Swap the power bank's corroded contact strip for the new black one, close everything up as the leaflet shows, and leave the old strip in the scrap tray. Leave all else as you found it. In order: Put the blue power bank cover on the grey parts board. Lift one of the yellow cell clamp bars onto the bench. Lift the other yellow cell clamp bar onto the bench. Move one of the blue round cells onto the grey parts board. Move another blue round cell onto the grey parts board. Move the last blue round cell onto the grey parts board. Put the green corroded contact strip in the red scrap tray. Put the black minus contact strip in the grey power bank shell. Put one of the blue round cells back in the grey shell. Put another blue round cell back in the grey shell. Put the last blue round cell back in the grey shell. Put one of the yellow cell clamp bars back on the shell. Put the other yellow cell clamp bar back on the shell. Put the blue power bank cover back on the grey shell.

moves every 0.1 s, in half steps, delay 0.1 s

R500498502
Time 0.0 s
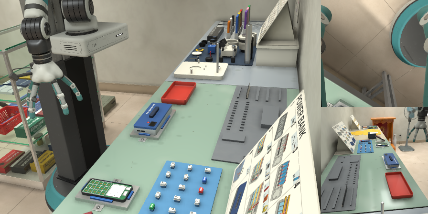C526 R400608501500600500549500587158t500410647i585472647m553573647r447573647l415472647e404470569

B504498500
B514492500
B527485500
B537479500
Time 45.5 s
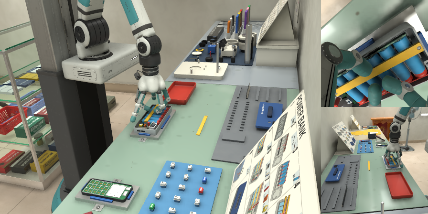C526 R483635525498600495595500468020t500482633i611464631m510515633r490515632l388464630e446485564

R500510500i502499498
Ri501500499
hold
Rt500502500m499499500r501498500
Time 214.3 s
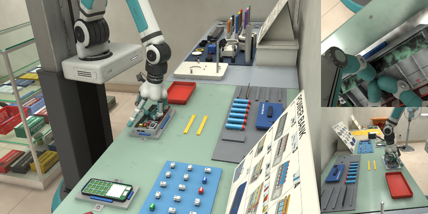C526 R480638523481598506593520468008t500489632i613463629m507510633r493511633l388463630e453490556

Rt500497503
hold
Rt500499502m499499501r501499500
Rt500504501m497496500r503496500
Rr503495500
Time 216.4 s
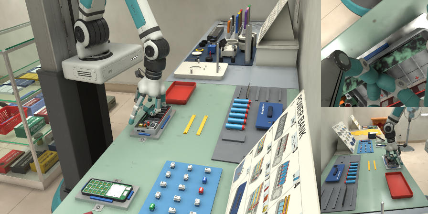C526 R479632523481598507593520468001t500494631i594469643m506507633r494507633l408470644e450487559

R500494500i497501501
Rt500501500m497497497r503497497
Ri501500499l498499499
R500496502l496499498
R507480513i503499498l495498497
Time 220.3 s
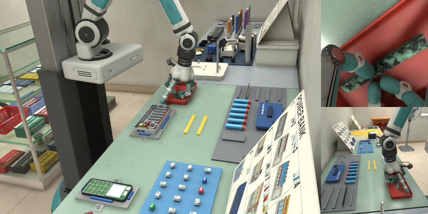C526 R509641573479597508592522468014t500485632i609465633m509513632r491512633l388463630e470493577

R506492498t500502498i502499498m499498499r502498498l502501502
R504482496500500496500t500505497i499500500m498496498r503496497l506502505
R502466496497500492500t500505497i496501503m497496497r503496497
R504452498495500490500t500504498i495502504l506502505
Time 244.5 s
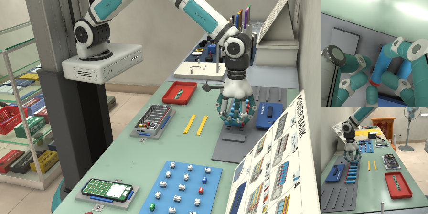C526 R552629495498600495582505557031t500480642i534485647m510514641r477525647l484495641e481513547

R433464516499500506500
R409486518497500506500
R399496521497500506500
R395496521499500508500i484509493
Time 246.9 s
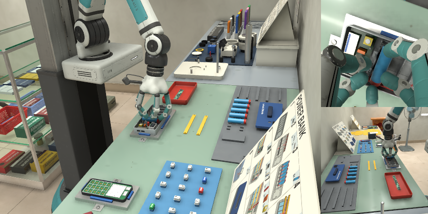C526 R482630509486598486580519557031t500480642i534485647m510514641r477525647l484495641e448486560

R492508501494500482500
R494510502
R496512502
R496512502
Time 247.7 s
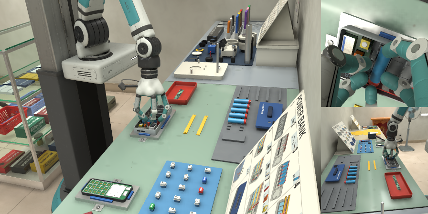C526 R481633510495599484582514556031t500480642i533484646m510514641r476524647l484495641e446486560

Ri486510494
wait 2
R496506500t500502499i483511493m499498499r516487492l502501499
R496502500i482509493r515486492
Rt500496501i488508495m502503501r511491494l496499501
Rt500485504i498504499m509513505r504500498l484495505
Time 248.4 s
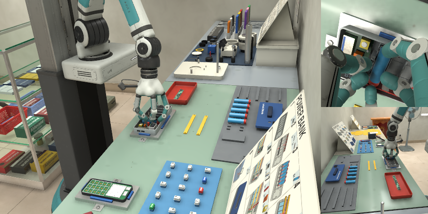C526 R481633510495599484582514556029t500482642i532484646m509512640r476524647l485495640e446486561

Rt500479505i505502500m514520506r499507500l477492506
Rt500482503i507502501m513517505r499508500l480493505
Ri508502501r499509501l486495503
R498502500i508502501r499509501l487496503
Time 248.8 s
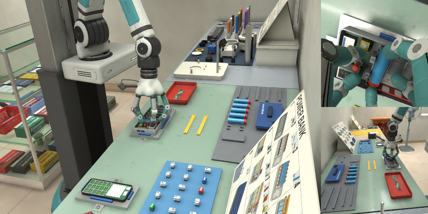C526 R481632510495599484582514556061t500460646i534487646m523531646r476529646l467489645e446486561

Ri509502501r500509501l489497502
Rr499509501
Ri508500502m500501500l494498501
Ri508499502r498508502
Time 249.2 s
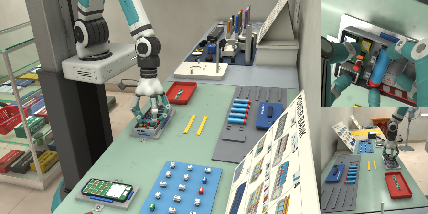C526 R481632509495599484582514556064t500459646i537489645m524533646r478532645l457486647e446486561

Ri509499502r497508502l501500500
Rl504501499
Ri509498502r496507502
Ri509498503r495507503l504501500
Ri511497503m501501500r494508503l501500500
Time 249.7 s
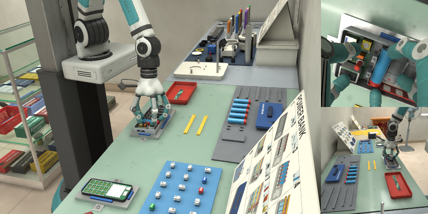C526 R481632509495599484582514556065t500459646i537489645m524533646r478533645l460487646e446486561

R498498502r494509503
R498490502i512496503r493509503
R500482500r493508502
R506476499i507497501
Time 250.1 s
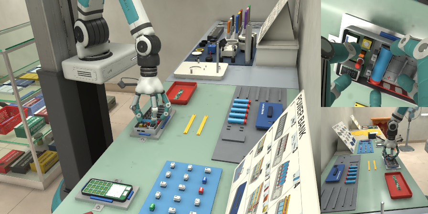C526 R481629510494599484582514556072t500459646i548486649m525534646r472541649l460487646e445485562

R528474496i495500498r501496498
R550478494502500500500i492501498r504494498
R570488494i492502498r504494498
R586496495504500498500
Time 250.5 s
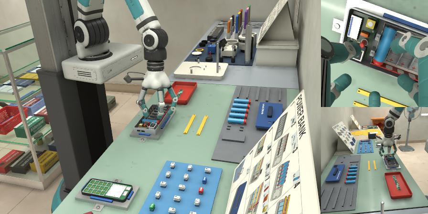C526 R494626509494599485582513556069t500459646i541486647m525534646r474536647l460487646e448485563

R592500494504500498500r501498500
R590500494504500498500
R590500492506500498500
R591498488
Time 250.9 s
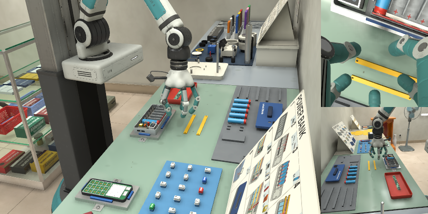C526 R515626507495599489582511557068t500459646i540487646m525534646r475534647l460487646e459491558

R593496488504500496500
R592494490504500496500
R592496490504500498500
R592500490504500498500
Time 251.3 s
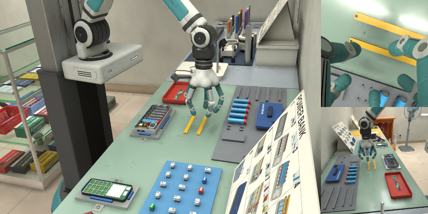C526 R536625505496600491582508557068t500459646i540487646m525534646r475534647l460487646e470499555

R586504493504500498500
R578504497504500496500
R568506496504500496500
R556510495
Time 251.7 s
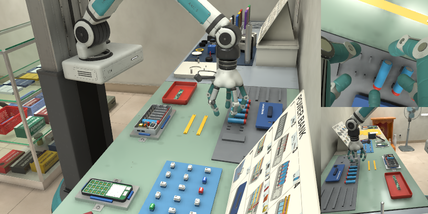C526 R552627504498600494582505557068t500459646i540487646m525534646r475534647l460487646e480508552

R536520497502500498500
R516524499
R502516500
hold
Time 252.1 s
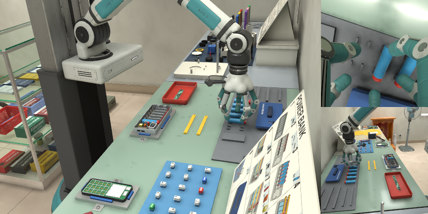C526 R557631504498600495582504557068t500459646i540487646m525534646r475534647l460487646e484513550

R498498498
hold
R498500500
R498510500
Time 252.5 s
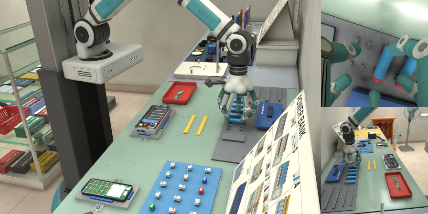C526 R557631504498600495582504557068t500459646i540487646m525534646r475534647l460487646e484513550

R500520498
R500518498
R498510498t500501500i499500500m499499500r501498500l501501500
R498504500t500504500i495501500m497496500r503496500l505502500
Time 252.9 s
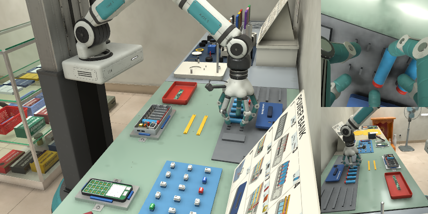C526 R557635504498600495582504557067t500459646i540487646m525534646r476533647l460487646e485515550

R498502502t500508500i492503500m495493500r505493500l508503500
Rt500510500i490503500m494491500r507491500l510503500
R498500502t500503501i499501500m499498500r501499500l502501500
R498500502t500499499i495502498m498498498r504495497l503501498
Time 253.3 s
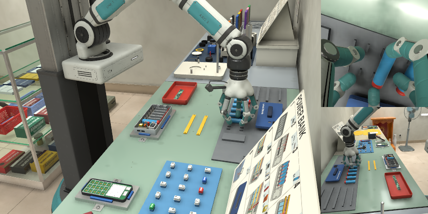C526 R558635504499600495582504557053t500468646i536487647m520527647r477530648l468490647e485515550

R498500504t500499499i493503497m498498498r506494496l503501498
hold
R498500502t500501499i494504498
R498500502
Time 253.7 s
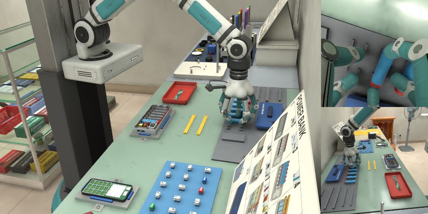C526 R558635505499600495582504557051t500466645i534487646m518525645r477528646l471490645e485515550

R498498502
R498494500
R498490500
R498482500i495504498l501500499
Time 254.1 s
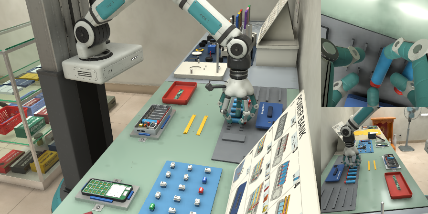C526 R558634505498600495582504557051t500467645i534487646m518525645r477528646l471491645e485515550

R498478500t500501500i493504498m499498499r506494498l502501499
R498484500t500502500i492504497m498497499r507493497l503501499
Rt500503499i491505496m497496498r508492496l504501498
Rt500503499i489505496m497496498r509491496l504501498
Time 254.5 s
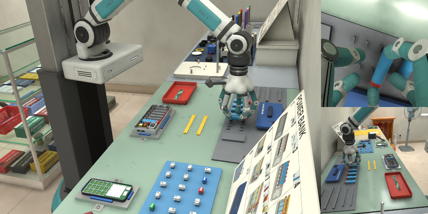C526 R558632505498600495582504557048t500468645i534487646m516523644r477528646l474491643e484513551

Rt500503498i488506495m497496498r509490495l504501498
Rt500503499r510490495l503501499
Rr510490495
R496496500t500501500
R484478501500500502500
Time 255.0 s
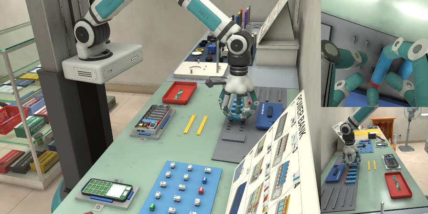C526 R558632505498600495582504557042t500472643i534487646m514519642r477527646l478493642e484513551

R464454505498500504500
R435462510497500506500
R409486514497500506500
R399498517497498506500
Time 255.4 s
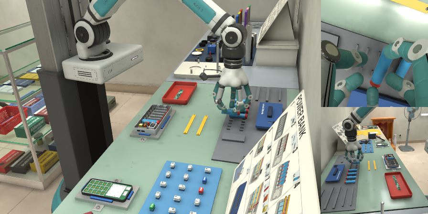C526 R547625506495600493582508557042t500472643i534487646m514519642r477527646l478493642e476504554

R399496519495498508500
R397494517495500508500
R395496511497500508500
R394496509497500508500
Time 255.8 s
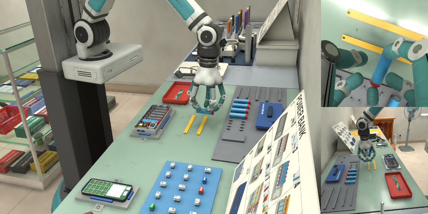C526 R524625510490599489581514557042t500472643i534487646m514519642r477527646l478493642e465494558

R395496511495500508500
R395496513495498508500
R399498515497498508500
R409500514497500508500
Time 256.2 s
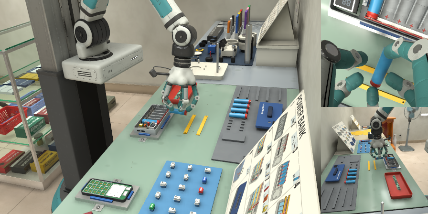C526 R501625512485598486579521557042t500472643i534487646m514519642r477527646l478493642e454488563

R421500513497500506500
R437502509499500506500
R453506508498500504500
R472506504
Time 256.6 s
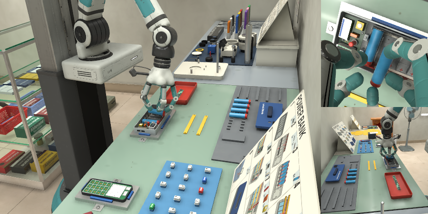C526 R484626515481597484578525557042t500472643i534487646m514519642r477527646l478493642e448485565

R490502503
hold
hold
hold
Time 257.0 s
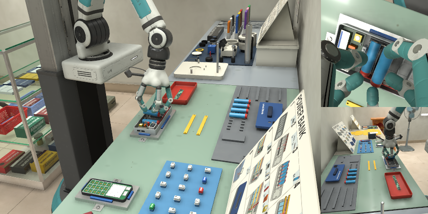C526 R483626515480597483578526557042t500472643i534487646m514519642r477527646l478493642e447485565

R498498500
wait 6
R498506498
R500514498
R504512498
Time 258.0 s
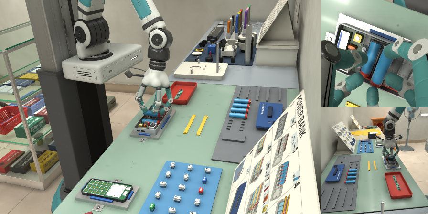C526 R483628515480597484578526557042t500472643i534487646m514519642r477527646l478493642e449485564

R508508497
R502506498497500492500
R496508500495500486500
R492510503493500483500i488507495
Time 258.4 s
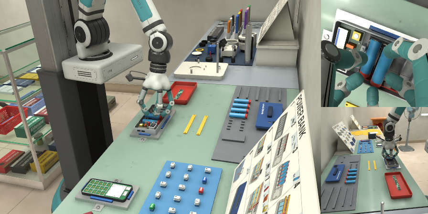C526 R484630514485597482580523556041t500472643i534486646m514519642r477527646l478493642e449485564

R492510503493500485500
R494510502497500490500
R496512502
R496512500
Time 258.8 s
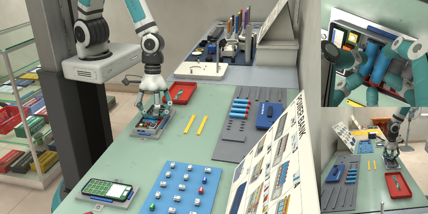C526 R483632515493597479581518556041t500472643i533485646m514519642r477526646l478493642e447485564

R496512500
R496510502500500500500
hold
R496508500
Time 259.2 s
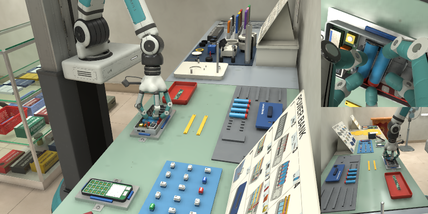C526 R483633515493598479581518556041t500472643i532484645m514519642r475525645l478493642e447485564

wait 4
R498504500t500503499i485510494m497496498r514489493l504502498
R498500498t500507497i479511490m494492495r517483490l510503495
Rt500502499i484509494m498497498r513488493l504501498
Rt500491503i496505499m507509504r505498499l489496505
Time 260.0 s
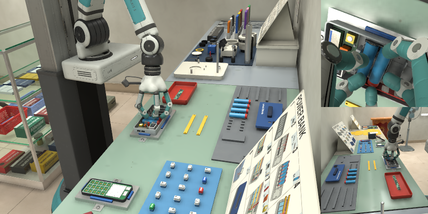C526 R483633515493598479581518556034t500477641i532484645m510514639r475525645l484495638e447485564

Rt500483505i505502501m514519508r500506501l478493508
R498500500t500485504i507502501r499507501l479493506
Ri508502501m508511503r499509501l487496503
Rt500497501i508502501r499509501
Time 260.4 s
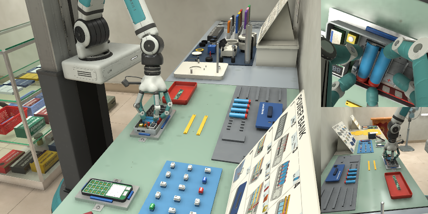C526 R483632515493597479581518556061t500460646i535487645m523532646r477528645l462488646e447485564

Ri508502502r499510502
Ri508501502
Ri508501502r498509502
Ri509500502r497509502
Rr497510502
Ri509499502r496510502
R498502502t500499500i511498502m501501500r495511502l499500500
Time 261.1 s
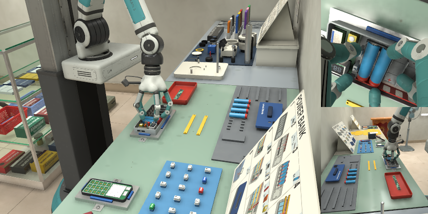C526 R483632515493597479581518555064t500459647i537489646m524533646r478531645l461487646e447485564

R498496502i511498503r494511503
R498490502i511497503r494511503
R496482500r494508502
R500474500
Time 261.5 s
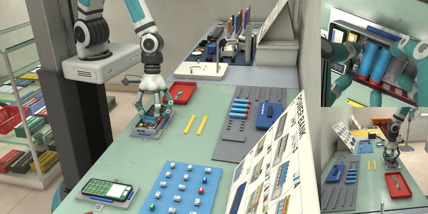C526 R483630515493598479581518556071t500458647i544488648m525534646r474540648l461487647e445484566

R524474500i497500499r501496499
R552480498502500500500i493500498r503493499
R574490496504500498500i493501498r503492499
R586496495506500498500r502495499
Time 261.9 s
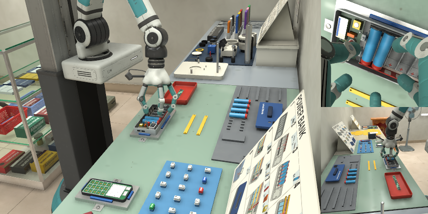C526 R491626515493598480581517556070t500458647i543486647m525534646r474538647l461487647e448485566

R590498494508500497500
R592498494506500498500i499500500
R592500496506500498500
R592500498506500498500
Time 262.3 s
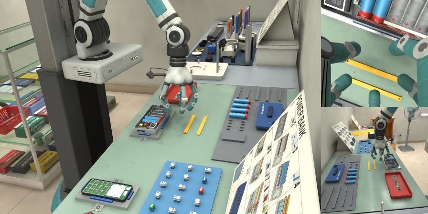C526 R514626514494599485582514556068t500458647i541487647m525534646r475534647l461487647e459490562

R594500498506500496500
R596500498506500496500
R596500496506500496500
R594502496506500496500
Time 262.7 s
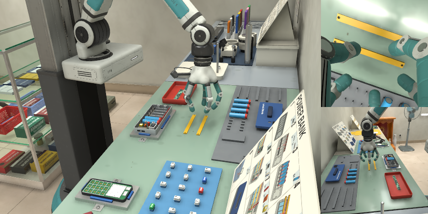C526 R533626514495599489582510557068t500458647i540487647m525534646r475534647l461487647e471498559

R590502496506500498500
R584504499506500498500
R572508500
R558514499504500496500
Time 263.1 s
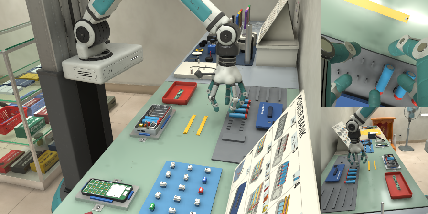C526 R553627514497600493582507557068t500458647i540487647m525534646r475534647l461487647e482508556

R534522499
R514524499502500498500
R504514500
hold
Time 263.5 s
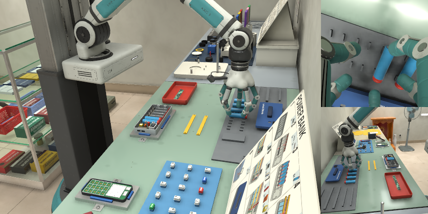C526 R561632514498600495582505557068t500458647i540487647m525534646r475534647l461487647e486513555

hold
hold
R498510498
R498520498
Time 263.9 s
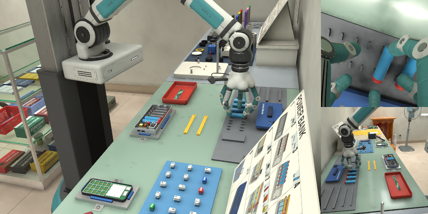C526 R561633514498600495582505557068t500458647i540487647m525534646r475534647l461487647e486513555

R498516498
R498508500t500502500i498501500m499499500r501498500l502500500
Rt500505500i495502500m497496500r503496500l505501500
R500498502t500509500i492503500m495493500r505493500l508503500
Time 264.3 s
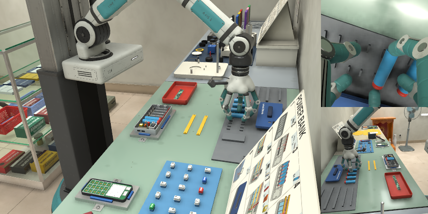C526 R561636514498600495582505557065t500460647i539487647m524533646r475533647l462487647e487515554

Rt500511500i499500500m494492500r500501500l510503500
Rt500501500i497501499m499498500r502498499l501501500
R498498502t500500498i493503497m498498498r505495497l503501498
Rt500502497i487505495m496495496r509489495l506502496
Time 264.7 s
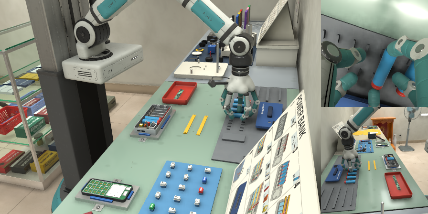C526 R561636514498600495582505557055t500467647i538487647m520527646r476533647l468490647e487515554

R498496504t500508496i483506494m493491495r511486494l511504495
Rt500506498i485506495m495493497r510488495l508503497
R498496502t500499501i493504498m501502501r506495498l498499501
R496496500m503504502l496498502
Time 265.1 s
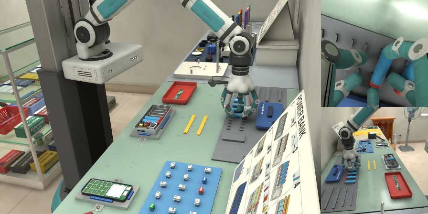C526 R561635515498600495582505557043t500472643i533486645m515520642r476528645l477493642e487514555

R496492500t500497501i494505498m502503501r507496498l497499501
R498488500t500501500i492505498m500499500r507494498l501500500
R498482500t500502499i491505497m498498499r508493497l503501499
R498478498t500503499i489506497m498497499r508491497l504501499
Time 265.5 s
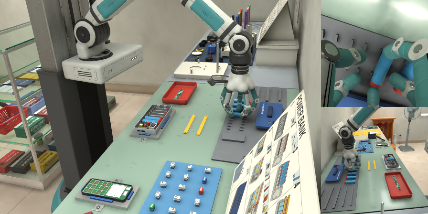C526 R561633515498600495582505557046t500471644i534487646m516522643r477528646l474492644e486513555

R498484498t500503498i488506495m497497498r509490495l504501498
Rm498497498r510490495
Rt500502499i488506495l502501499
Rm499499500
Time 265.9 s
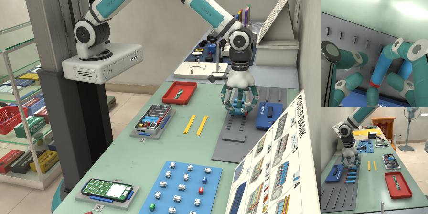C526 R561631515498600495582505557042t500473643i533486646m514519641r477528646l478493642e486512555

hold
hold
R484476501
R464458501500500502500
R438466503500500504500
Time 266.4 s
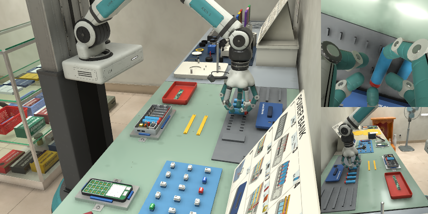C526 R559628515498600495582505557041t500474643i533486646m513519642r477528646l479493642e482508556

R416486507501500506500
R402492506501500506500
R398494505501500506500
R400496502499500506500
